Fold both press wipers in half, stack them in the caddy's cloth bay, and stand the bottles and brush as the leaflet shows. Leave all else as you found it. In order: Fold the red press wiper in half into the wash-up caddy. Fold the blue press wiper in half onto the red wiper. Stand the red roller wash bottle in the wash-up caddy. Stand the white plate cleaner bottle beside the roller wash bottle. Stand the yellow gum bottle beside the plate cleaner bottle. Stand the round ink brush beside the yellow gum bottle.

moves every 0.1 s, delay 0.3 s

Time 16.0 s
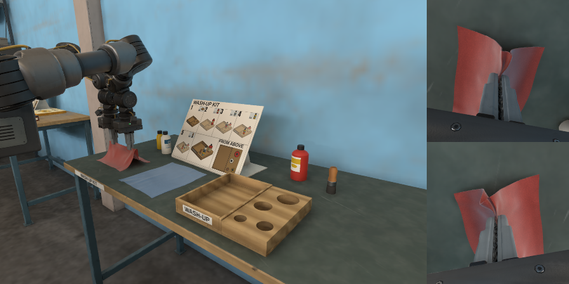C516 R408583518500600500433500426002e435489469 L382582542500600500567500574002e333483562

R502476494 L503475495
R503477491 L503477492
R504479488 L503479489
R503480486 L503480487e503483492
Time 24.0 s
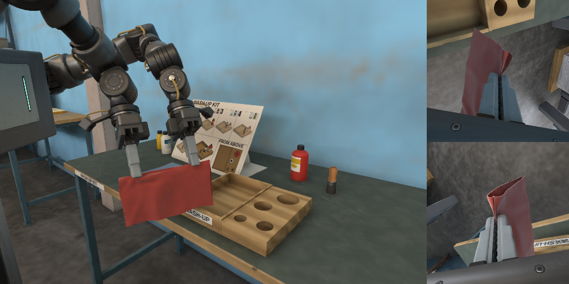C516 R456558375523586453463552577002e423460368 L487558391522585453537448423002e443478480

B500500436
B500500442
B500500448
B500500455
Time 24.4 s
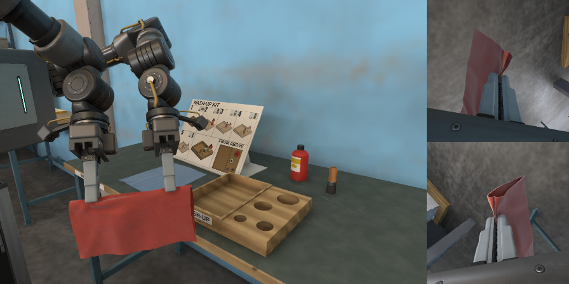C516 R444558349512586450480552583002e409460349 L478558358512585449519448417002e453478454

L500500502 B500500462
R500500501 B500500469
B500500478
L501500501 B500500486
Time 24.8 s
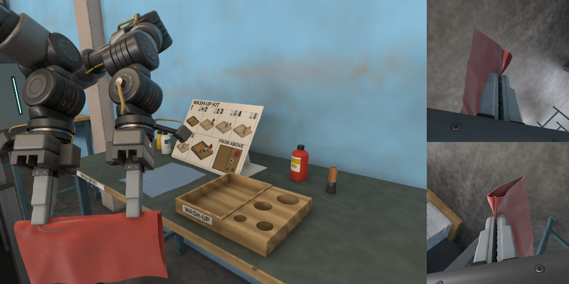C516 R432558334505586448493552585002e397460337 L467558337504585448507448415002e457478434

R501499502 L502500502
B506500499
B516500500
B529500500
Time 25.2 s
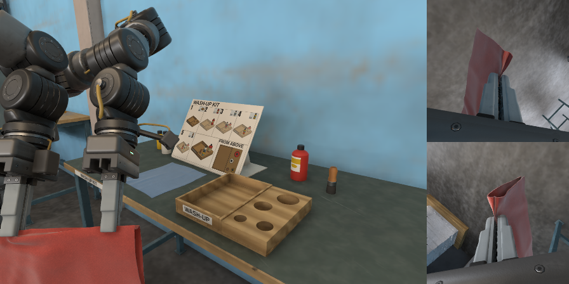C516 R427558328502586448498552585002e391460333 L462558329501585448502448415002e458478425

R503503497500500501500 B540500501
B551500501
B558500501
L501500500 B562500501
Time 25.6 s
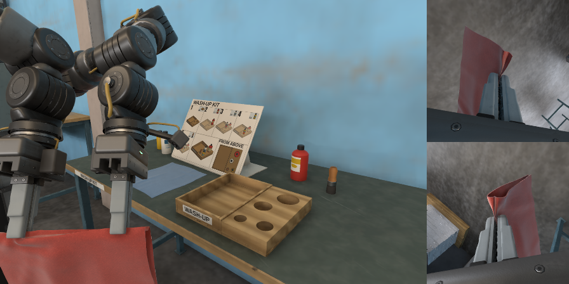C516 R433557324502585448498552585002e396460330 L468557326502585448502448415002e464478422

B565500501
B564500501
B560500501
B553500501
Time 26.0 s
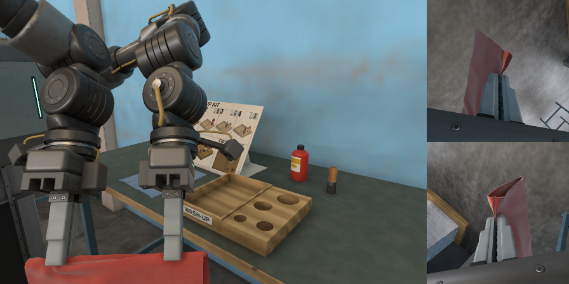C516 R455558312502585448497552585002e416460318 L490558313501585448502448415002e483478411

B545500500
B535500500
B522500500
B510500501
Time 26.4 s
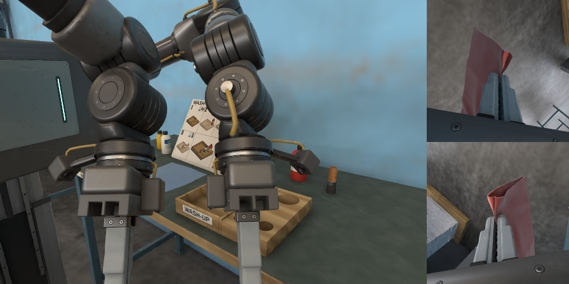C516 R477559299501585448497552585002e438460306 L512558301501585448503448415002e505478398

B502500506
B499500515
B499500527
R502500501 B500500538
